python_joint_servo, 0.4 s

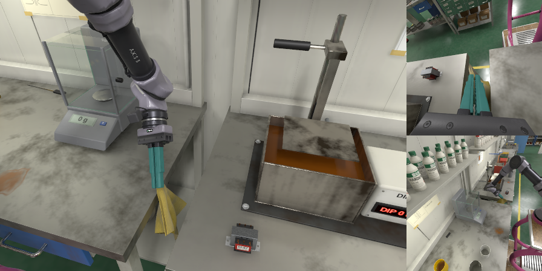R joints 39 60 18 95 -76 88 -6, 598 -427 84, -66 -27 -70, 1 93 -37, 3. Camera 218 -650 556, 76 22 -61, 28 -96 0
arm.servo_j([0.685, 1.050, 0.322, 1.664, -1.324, 1.535, -0.103])
arm.gripper.move(0.003)

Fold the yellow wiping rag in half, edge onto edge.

arm.servo_j([0.586, 1.110, 0.305, 1.743, -1.383, 1.448, 0.391])
arm.gripper.move(0.005)
